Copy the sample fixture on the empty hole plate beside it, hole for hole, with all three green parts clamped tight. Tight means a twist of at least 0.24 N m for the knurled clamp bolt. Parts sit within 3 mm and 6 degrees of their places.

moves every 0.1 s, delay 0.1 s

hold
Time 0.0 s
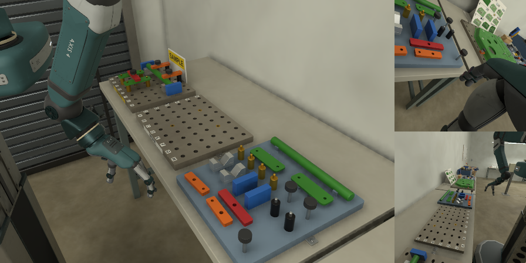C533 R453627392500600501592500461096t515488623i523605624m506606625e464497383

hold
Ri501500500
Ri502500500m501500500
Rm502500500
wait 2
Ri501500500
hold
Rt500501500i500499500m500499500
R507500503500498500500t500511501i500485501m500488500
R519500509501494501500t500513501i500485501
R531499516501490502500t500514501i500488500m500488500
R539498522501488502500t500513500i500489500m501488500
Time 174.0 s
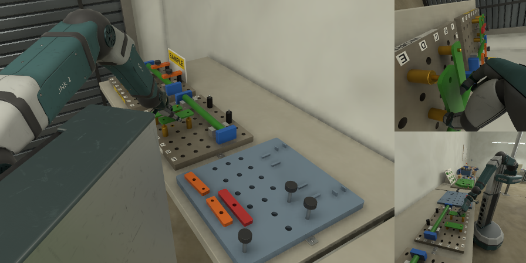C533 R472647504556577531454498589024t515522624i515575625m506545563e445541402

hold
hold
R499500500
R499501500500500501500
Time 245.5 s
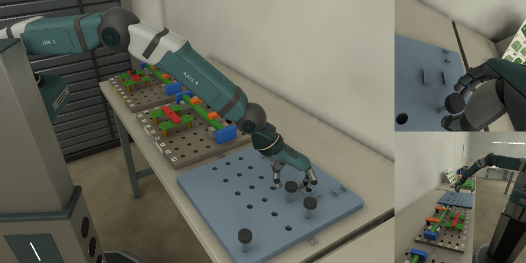C533 R554649408500600500597500476046t515516624i524577625m506578625e455546428

hold
hold
Rt500512500i500488500m500489500
R500500501m500488500
Rt500504500i500496500m500495500
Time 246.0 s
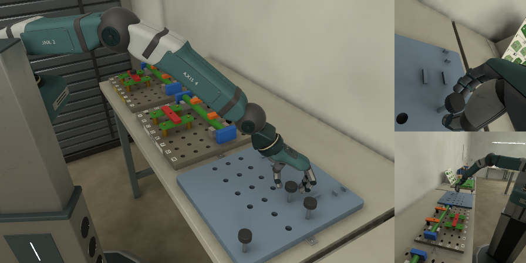C533 R554649407500600500597500476034t515522625i524571626m506572625e455546428

Rt501509498i499496499m500496499
Rt502521494i499490497m500492497
Rt503530489i498484495m499486494
R500498500
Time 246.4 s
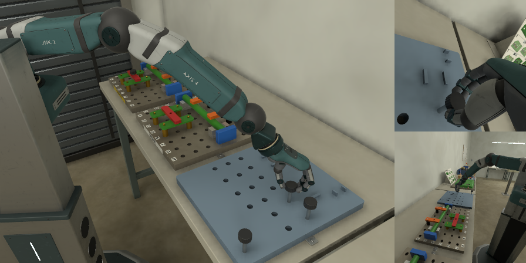C533 R554649408500600500597500476024t515528624i524568625m506567625e455546428

R500496500i498484495m499486495
R500494500t502520494i498487497m500490497
R499493500t501515495i498489497m501492497
R499492500t501514496i498490497m501493497
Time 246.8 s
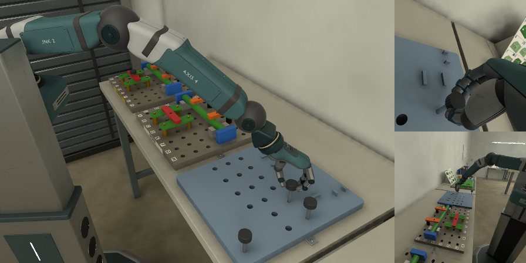C533 R554647408500600500597500476024t515528624i524568625m506567625e455545429

R500491500t501513497i499491498m500493498
R500486500t501515496
R500480500t501518495i499491498m500493498
R499471501m500492497
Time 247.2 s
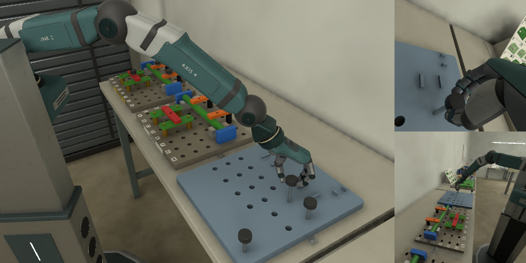C533 R554643408500600500597500476025t515527624i524567625m506567625e454542429

R499463502500499500500t501517495
R497461507t501516495m500493497
R494467514500498501500
R489476524500496501500
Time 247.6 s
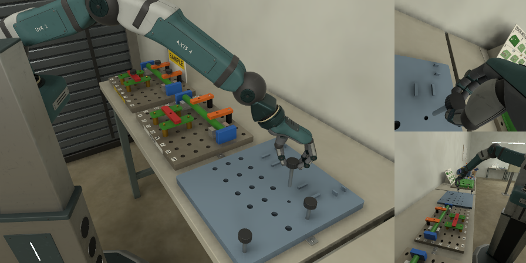C533 R553628410500600500597500477024t515527624i524567625m506567625e451531430

R485485534500495500500
R482491543500494500500
R479495549500493500500t502518495i498490497m500492497
R478498552500492500500
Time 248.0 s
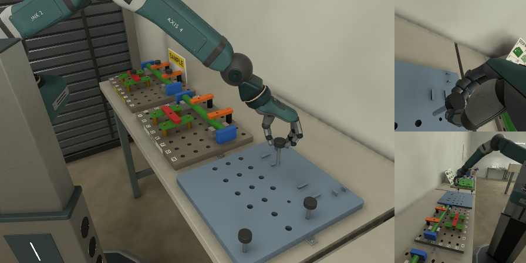C533 R547622424501600500599499484024t515528624i524567625m506567625e447519436

R477498554500491501500
R477498554500491501500
R478498554500491500500
R478498554500491500500
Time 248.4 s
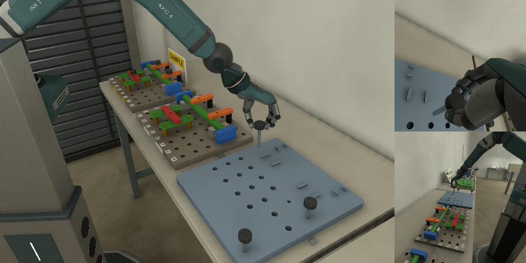C533 R537622446501600499600499497024t515527624i524567625m507567625e443510445

R477498555500490501500
R477498555500490501500
R477498555500490500500
R478497554500490500500
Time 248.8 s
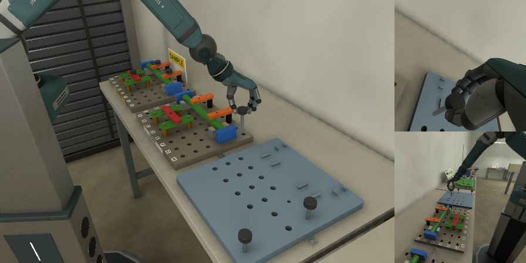C533 R526621471501600499599499513024t515527624i524567625m507567625e438504456

R477498554500490501500
R477498555500490500500
R476498555500489500500
R476498555500489500500
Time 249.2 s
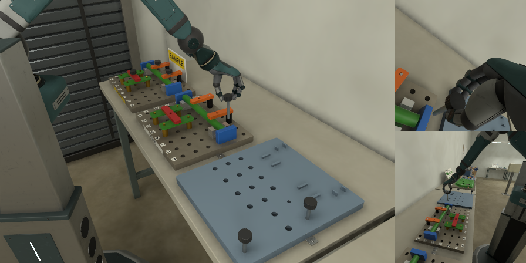C533 R518620490501600499596499526024t515527624i524567625m507567625e434502463

R477497555500489500500
R477498555500489500500
R477498555500489500500
R476498554500489500500
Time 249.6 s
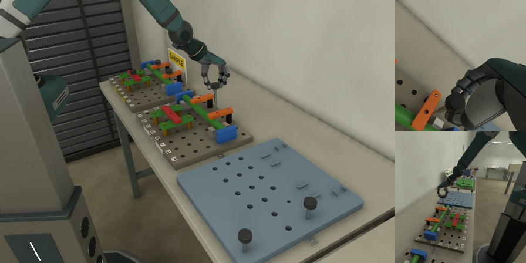C533 R507619514501600499590499544024t515527624i524567625m507567625e429500475

R476498554500489500500
R477498551500490500500
R479499547500491500500
R483504538501493500500
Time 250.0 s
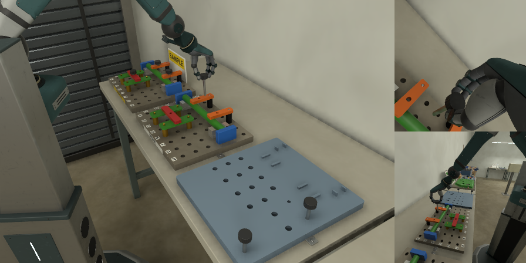C533 R499618532501600499583499555024t515527624i524567625m507567625e426501481

R488511528501495500500
R492516518500497500500
R496518509
R498514504500499500500
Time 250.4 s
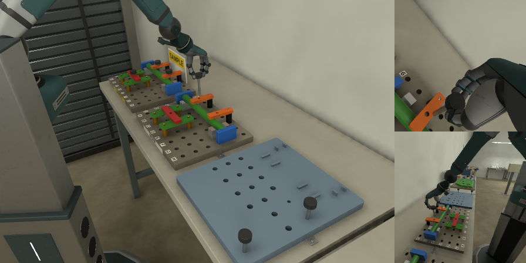C533 R494624543501600499579499561024t515527624i524567625m507567625e426504487

hold
hold
hold
R500501499502503501500
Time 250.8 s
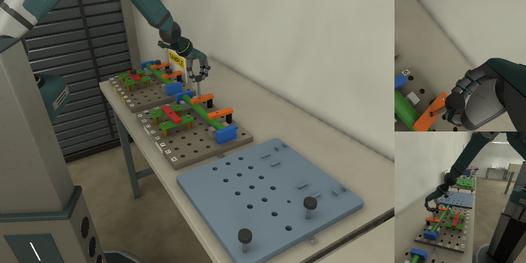C533 R494626543501600499579499561024t515527624i524567625m507567625e427506489

R500503499503506503500
hold
hold
R500503500
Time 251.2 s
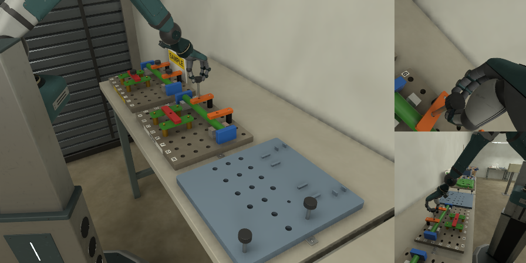C533 R494627543499600502582500557024t515527624i524567625m507567625e427507489

R500506500
R500508500
R500508500
R500508499
